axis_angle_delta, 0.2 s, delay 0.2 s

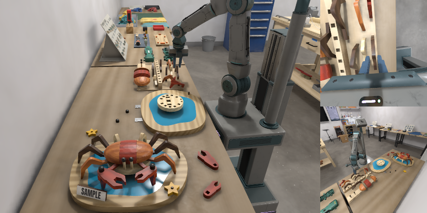R 302 -306 80, -1 -21 -98, -100 6 0, 21. Base. Camera 594 1050 593, -12 -86 -50, -99 14 0

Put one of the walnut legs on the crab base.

position: -0.2 -0.5 -1.9
base: 0.0 0.0 0.0
